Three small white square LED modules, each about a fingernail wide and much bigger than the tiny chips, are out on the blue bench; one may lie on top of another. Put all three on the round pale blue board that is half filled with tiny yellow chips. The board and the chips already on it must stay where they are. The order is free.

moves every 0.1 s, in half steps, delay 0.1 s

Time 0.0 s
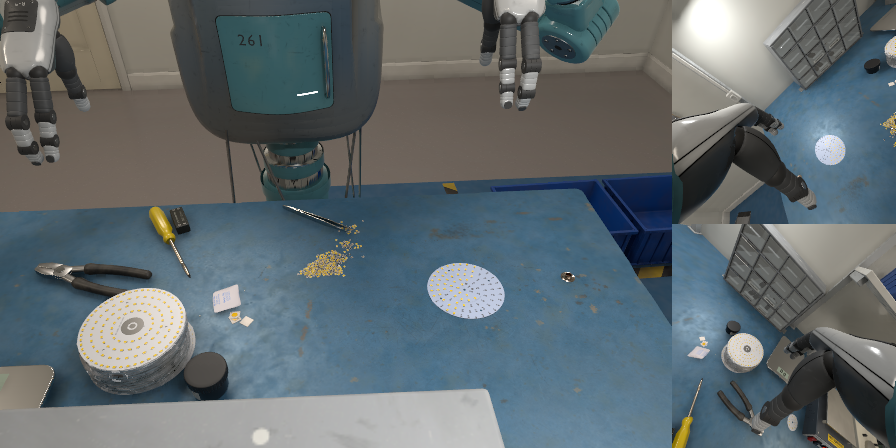C540 R420573385500600500503500400096t515488623i521606624m504606625e362562435 L548567399500600500497500600096t515512623i521394624m504394625e590570451

hold
Lm500502500
Li498500500m500519499
Li496500500m500544485
Li495500500m501555462
Lm502541456
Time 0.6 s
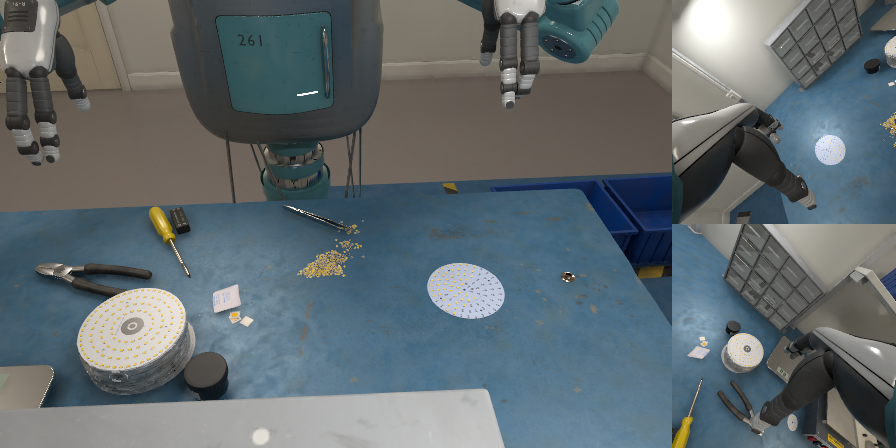C540 R420573385500600500503500400096t515488623i521606624m504606625e362562435 L548567399500600500497500600086t515512623i518395624m504427617e590570451

Li498500500
Lm501504487
Lm501501494
Li500501500m500500495
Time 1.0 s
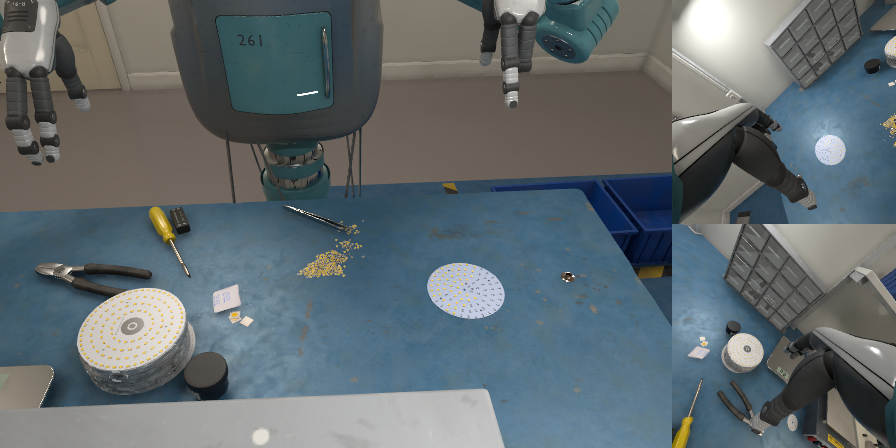C540 R420573385500600500503500400096t515488623i521606624m504606625e362562435 L548567399500600500497500600072t515512623i516395624m506456578e590570451

L489506495500502500500t500494501i500506501e500498497
L470518487500506500500t500489501i500511501e496496495
L450528477500510500500t500488501i499514498e495490489
L434538469499514502500t500489499i499514492e493484485
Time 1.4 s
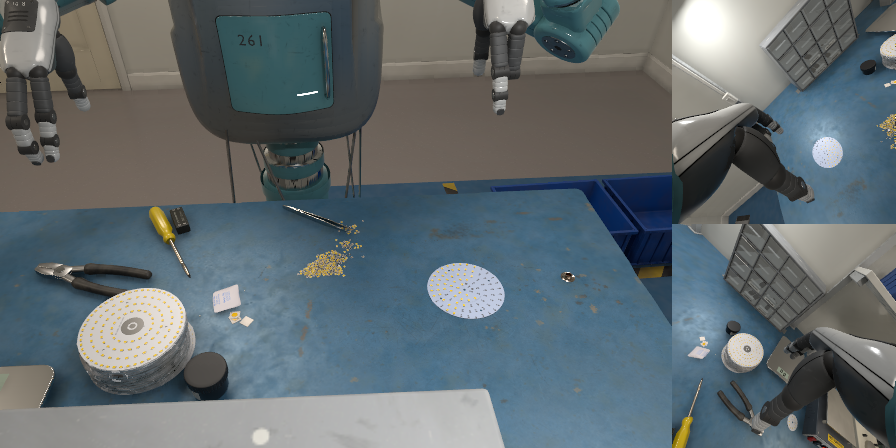C540 R420573385500600500503500400096t515488623i521606624m504606625e362562435 L542571396500600500501500600056t515502624i515407625m506456574e589569450

L425544465499516502500t500489494i500514485e489482480
L419546463499516502500t500488485i501511485e476492471
L416548463499516502500t500489484i501510491e460510463
L417550462499516502500t500491488i501510497
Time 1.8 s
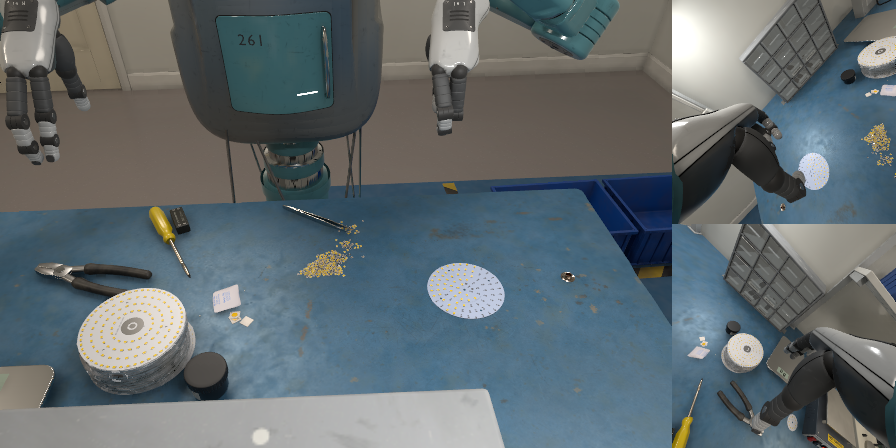C540 R420573385500600500503500400096t515488623i521606624m504606625e362562435 L528579389500600500511500599034t516488615i516423609m506456574e587567446

L417548462497516500500t501489494i501510499
L417548462497516500500t502490498i501505500
L417548462499516502500t502489500i501505500
L419548463500516500500t500498499i501505498m500500499
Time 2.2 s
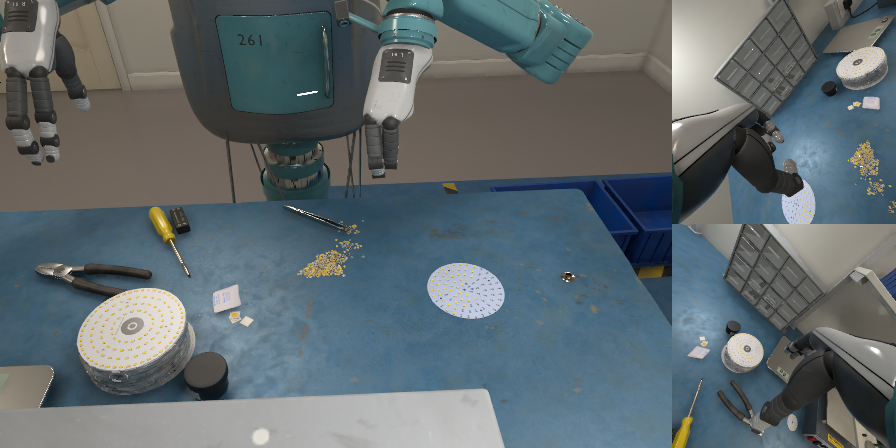C540 R420573385500600500503500400096t515488623i521606624m504606625e362562435 L508590380500600500524500597015t517475607i517433608m506456574e572574436

L419548463498516499500t499504500i500503500m501500500
L419550463497516500500t500501500m500500501
L420554464499516502500t501498500m500500501
L424560466499516502500t501496500
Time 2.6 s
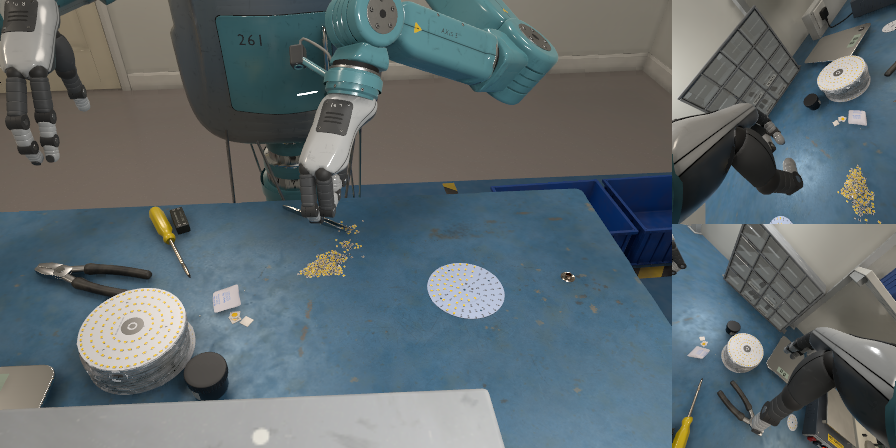C540 R420573385500600500503500400096t515488623i521606624m504606625e362562435 L493599373500600500533500594014t517475607i518435608m506457574e563577431

L428564467499516502500t500497499i501503499m500500499
L434570469499516502500t500491497i502509496m500500497
L442574472497516500500t500498500i500499500m500499500e455518495
L450572477497514500500i499497501m500500501
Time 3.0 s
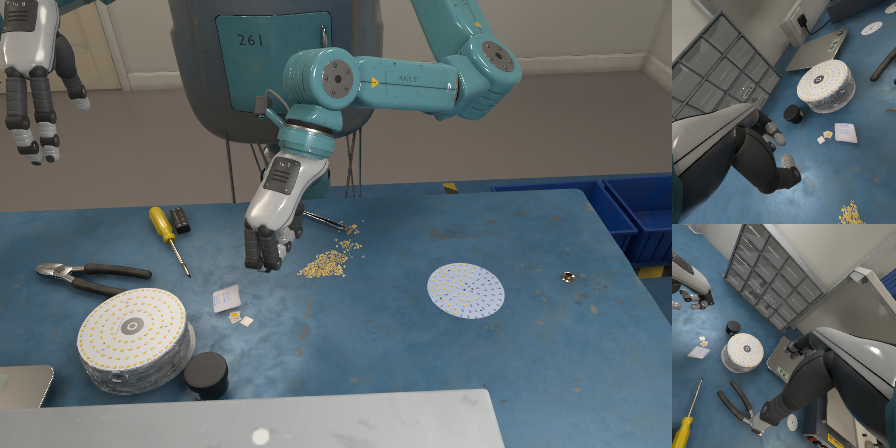C540 R420573385500600500503500400096t515488623i521606624m504606625e362562435 L479613366500600500544500590005t518469605i519441606m506457573e550581428

L461562483499514502500
L470548487499512502500
L483530493
L493514495499502502500
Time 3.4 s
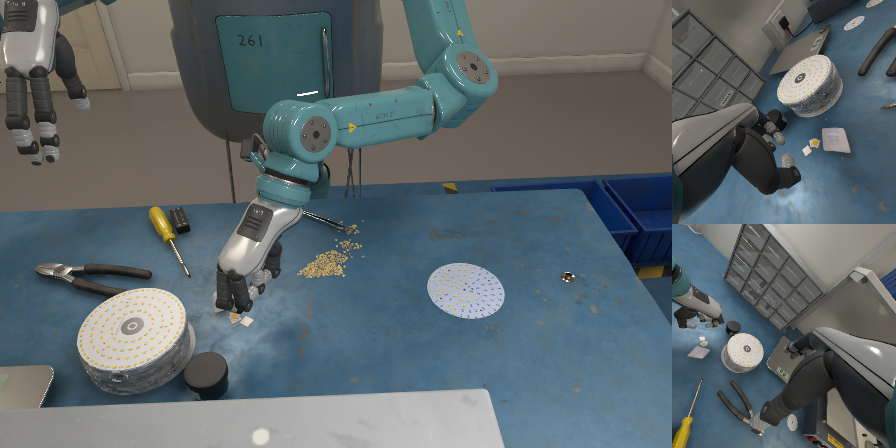C540 R420573385500600500503500400096t515488623i521606624m504606625e362562435 L471625363500600499552501585009t518470606i518436608m506457574e542584428

hold
L500500500
hold
L499504502
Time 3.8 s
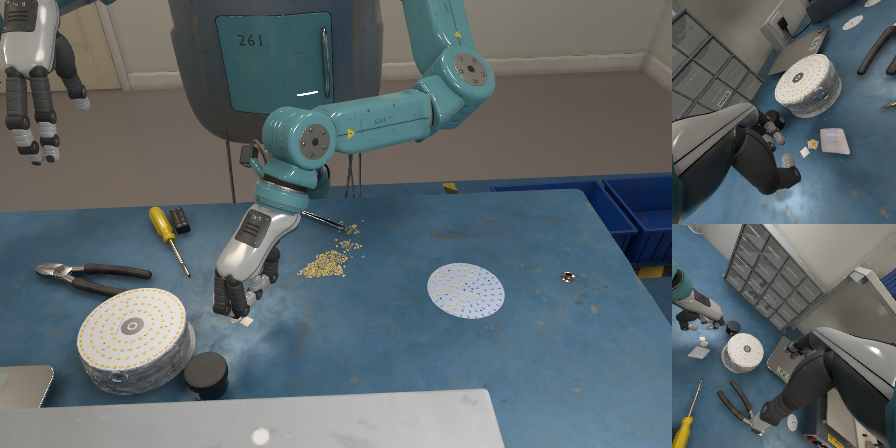C540 R420573385500600500503500400096t515488623i521606624m504606625e362562435 L470626363499600499553502585009t518471606i518436608m506457574e541585428

L493520500
L486538500500502500500
L486546500
L490544500
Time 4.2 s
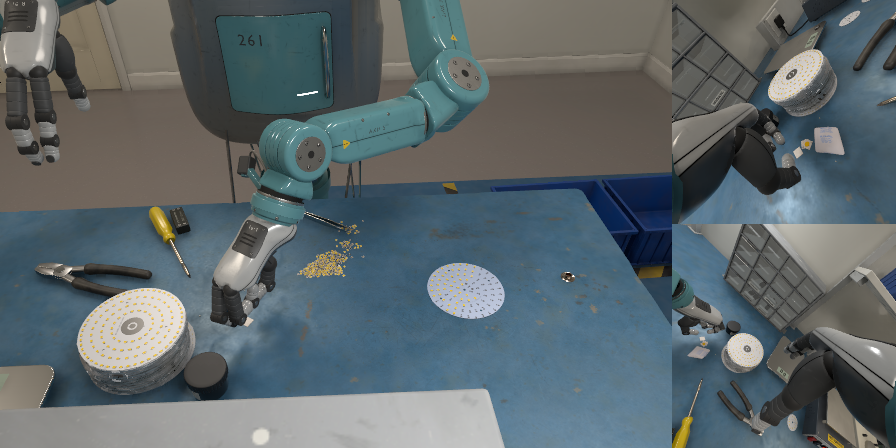C540 R420573385500600500503500400096t515488623i521606624m504606625e362562435 L469631363499600499553501585009t518471606i518436608m506457574e540587429

L496530499
L500518500
hold
L500502500
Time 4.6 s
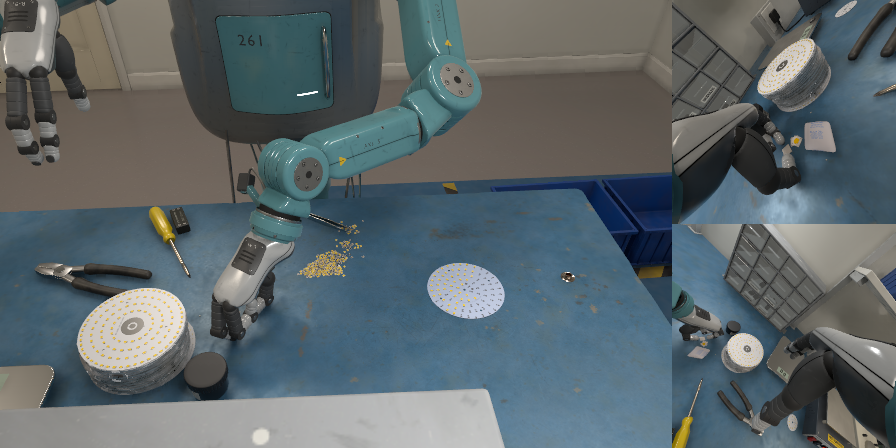C540 R420573385500600500503500400096t515488623i521606624m504606625e362562435 L468637363499600499553502585009t518471606i518436607m506457574e537589430

Lt500497500i500503500
Lt500495500i500505500
hold
Li500505500
hold
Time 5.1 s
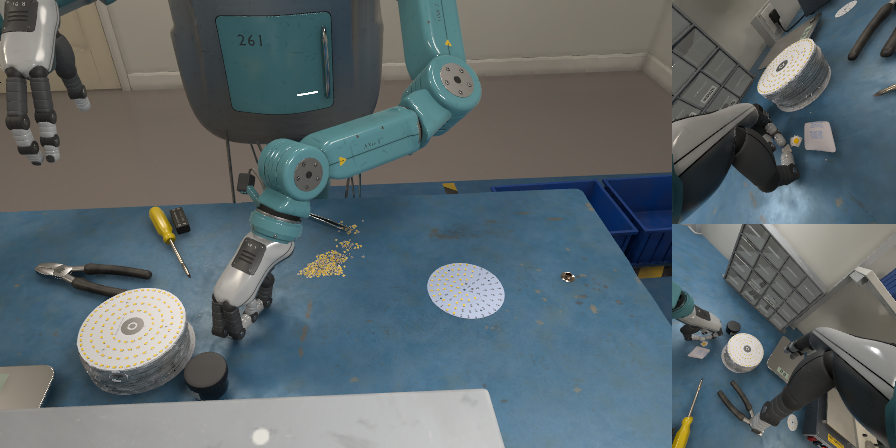C540 R420573385500600500503500400096t515488623i521606624m504606625e362562435 L468637363499600499553502585002t518466606i518441607m506457574e537589430

Lt500499500
Lt500501499i500501499
Lt500499498i500503498m500500497
hold
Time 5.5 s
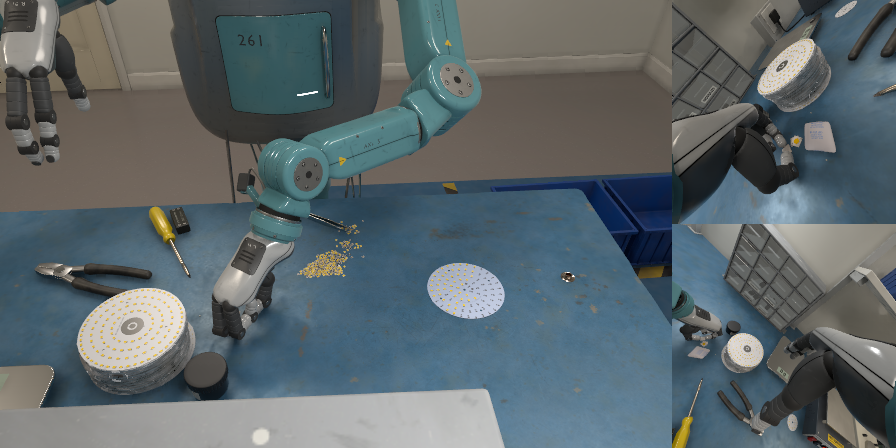C540 R420573385500600500503500400096t515488623i521606624m504606625e362562435 L468637363499600499553502585002t518466606i518442607m506457574e537589430

Lt500497499m500500497
L500496500m500500497
L500488500m500500497
L500476500i501504499m500500497
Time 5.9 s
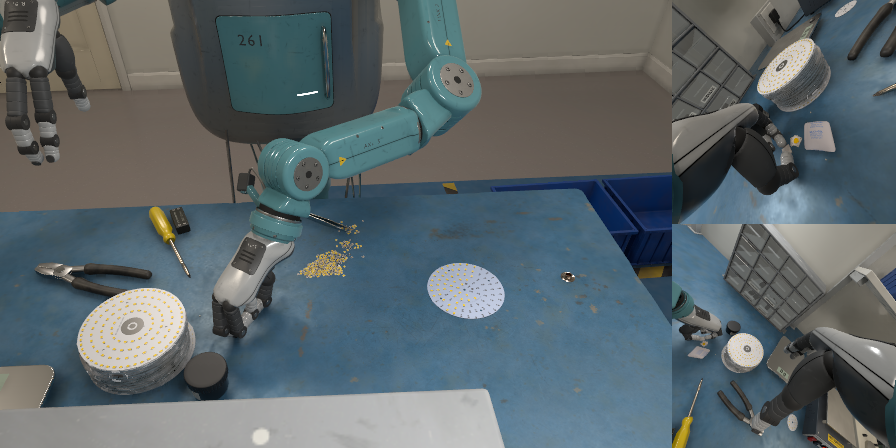C540 R420573385500600500503500400096t515488623i521606624m504606625e362562435 L468637363499600499553501585002t518466606i518442607m506456570e537589430

L503464500m500500497
L508458499
L516456499m500500497
L514466498
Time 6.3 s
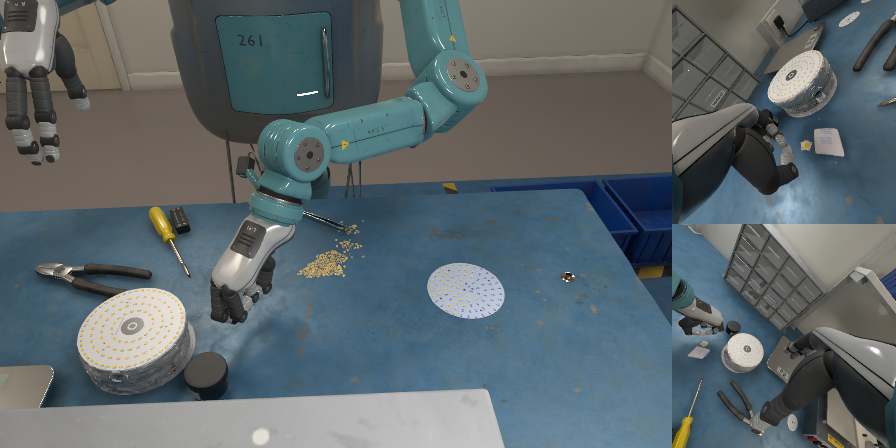C540 R420573385500600500503500400096t515488623i521606624m504606625e362562435 L469629363499600499553502585002t517466606i519442608m506456567e539587429

L506484499
hold
L500500500
hold
L504498501
L525490503e526492501
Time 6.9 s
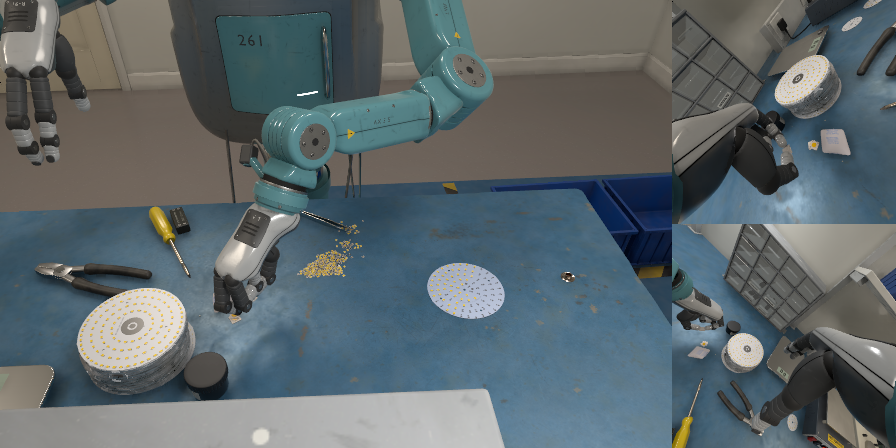C540 R420573385500600500503500400096t515488623i521606624m504606625e362562435 L470626362499600499553502585002t517466606i519442608m506456565e541585428

L549482507500498500500
L572480509500494500500
L587486512500492500500
L597490512500492500500
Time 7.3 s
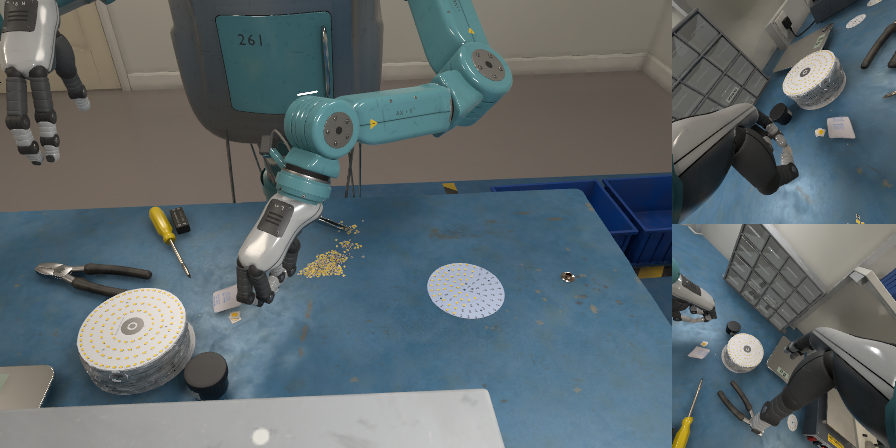C540 R420573385500600500503500400096t515488623i521606624m504606625e362562436 L482622364499600498551502586002t517466606i519442608m506456565e553585431

L603494513501494498500
L605496514501494498500
L605500514502492501500
L606500513500492500500e575486543
